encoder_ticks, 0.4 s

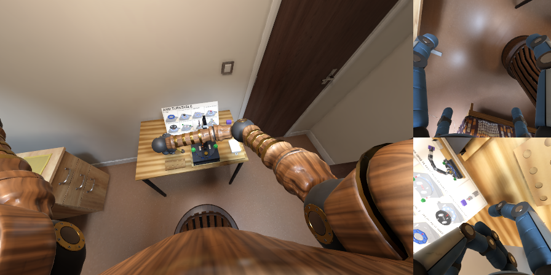R joints 4 56 -100 88 23 -82 -10, 635 178 142, 53 -1 -85, -22 97 -15, 0, tips 0 33 118, 30 0 179, 0 -6 152, -30 0 179. L joints 40 89 93 130 -87 -89 -9, 1 673 421, 0 -1 -100, 95 -32 1, 195, tips 0 110 179, 110 0 179, 0 -110 179, -110 0 179. Torso joints 515. Base. Camera 106 -5 987, 54 -8 -84, -13 -99 0
2093,2686,905,3049,2312,1113,1939,0,0,33,118,30,0,179,0,-6,152,-30,0,179,2506,3056,3111,3527,1059,1039,1944,195,0,110,179,110,0,179,0,-110,179,-110,0,179,515,0,0,2048

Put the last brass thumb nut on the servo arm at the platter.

1941,2756,836,2855,2408,1217,1574,0,0,34,120,29,0,179,0,-14,145,-30,0,179,2507,3057,3111,3527,1059,1038,1943,195,0,110,179,110,0,179,0,-110,179,-110,0,179,515,0,0,2048
